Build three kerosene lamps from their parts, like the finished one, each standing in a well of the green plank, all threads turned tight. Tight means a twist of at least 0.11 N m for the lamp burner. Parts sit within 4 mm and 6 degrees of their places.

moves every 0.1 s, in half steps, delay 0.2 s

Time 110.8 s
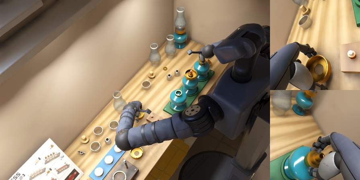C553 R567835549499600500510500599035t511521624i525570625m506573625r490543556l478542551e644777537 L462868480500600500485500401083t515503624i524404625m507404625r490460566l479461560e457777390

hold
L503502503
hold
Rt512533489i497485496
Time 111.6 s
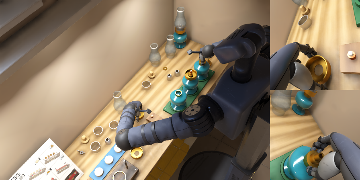C553 R567835549500600500511500599036t515521624i525571625m506572625r490543556l478542551e644777537 L463869481500600500485500401082t515502625i524405625m507405625r490460566l479461560e457778391

R502498501t498498500i500502500m500503500 Lt500499500i500506500m500501500
R502492501t499497500i500503500m500504500 Lt500496500i499501500m500501500
R502482500t499492500i499509500m500508501r500498502l500499502 Lt500491500i499501500m500502500r500500498l500500498
R502472500t501492500m500506500r500499504l501498503e501484506 Lt501486500i499503500m500505499r500500497
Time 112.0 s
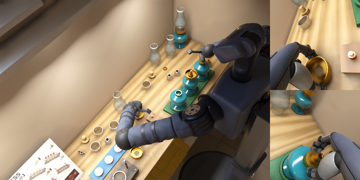C553 R567835549500600500512500599042t514517624i525573625m506575625r490543556l478542551e644777537 L463869481500600500484500401067t515497624i524416625m507414625r490460566l479461560e457778391

R500464500t501496500r500497504l501498505e500480508 Lt501488500i500505500l501500497
R506456501500492500500m500501500r500499506l500499503 L500490500t501487500i500507500m500507499r500500497
R516452500500476500500t501501500r500499503 L500476500500498500500t500488500r500500497l501500498
R534464504500468500500r500500502l500500502 L502456501l500500498
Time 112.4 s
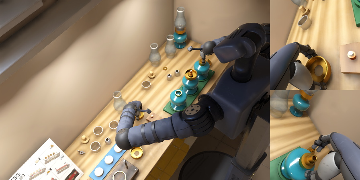C553 R568828549500600500511500599056t514510624i524582625m506582625r490541560l479540555e644774538 L463868481500600500484500401066t515494624i524415625m507414625r490460563l479461557e457777391

R552482510500466500500r500500502 L507438503500502500500r500500497l500500498e487466489
R558498519500466500500 L515420511500504500500
R554508530500466502500r500500502l500500502 L525410517r500499497l500499498
R545516541500466502500r500500502 L537410526500504498500
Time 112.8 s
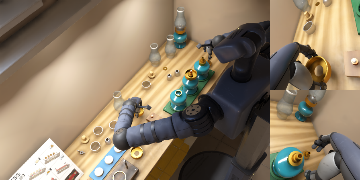C553 R576821551500600500487500599056t515511624i524582625m506582625r490540564l478539557e657763535 L464857482500600500484500401065t515495624i524415625m507414625r490460560l479461554e455773388

R534524547500466500500 L549414532
R520532551498466500500l501500501 L559422540500504500500r500499498l500499498
R508538552500466500500 L566430546e496482544
R501544547500466502500 L573440548500504500500e499484556
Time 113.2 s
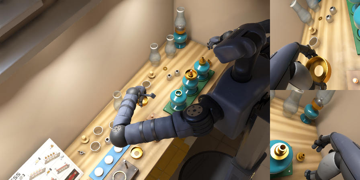C553 R585826560500600500462500592055t515511624i524582625m506582625r490540566l478539559e670750528 L473838487500600500482500402065t515495624i524415625m507414625r490459558l479460553e453766389

R495550540500466502500 L576448550t501487500r499498499e503488563
R494554534500466500500 L578454551500504498500
R492556527500466500500 L582458552
R494554518500466500500 L583464554500502500500
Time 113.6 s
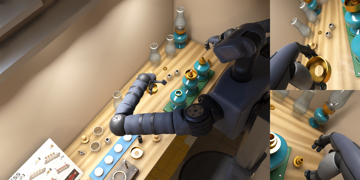C553 R585836570500600500439500579055t515511624i524582625m506582625r490540566l479539559e670751528 L489825498500600500479500402065t515495624i524415625m507414625r490458556l478459551e453763400

R496548511500466500500 L585468556500504500500
R497538505502466501500 L585472556500504500500
R499530502502466501500 L587476555500504500500e537494586
R500518500500474500500 L587480555e543494584
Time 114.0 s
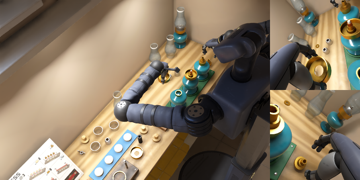C553 R584848574500600499420501560055t515511624i524582625m506582625r490540566l479539559e666757531 L508817511500600500476500403065t515495624i524415625m507414625r490457556l478459551e457763418

R500506500 L587484555502502500500e550498583
L588486557502504500500e556498579
L588488557
L589494555500502500500
